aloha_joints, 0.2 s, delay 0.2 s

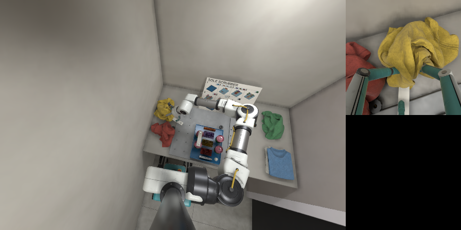R joints 85 23 -111 93 -100 40 -54, 507 116 854, 18 43 -89, 64 -73 -23, 57, tips 0 -5 199, 9 10 200, -77 39 202. Torso joints 415. Base. Camera 43 3 1917, 40 7 -92, 16 -99 0
[1.490, 0.399, -1.943, 1.622, -1.753, 0.692, -0.936, 0.32, 0.000, -0.005, 0.199, 0.009, 0.010, 0.200, -0.077, 0.039, 0.202, 0.415, 0.000, 0.000, 0.000]

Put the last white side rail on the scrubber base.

[1.468, 0.413, -1.942, 1.625, -1.777, 0.647, -0.928, 0.24, 0.000, 0.003, 0.196, 0.000, 0.000, 0.196, -0.082, 0.054, 0.194, 0.414, 0.000, 0.000, 0.000]
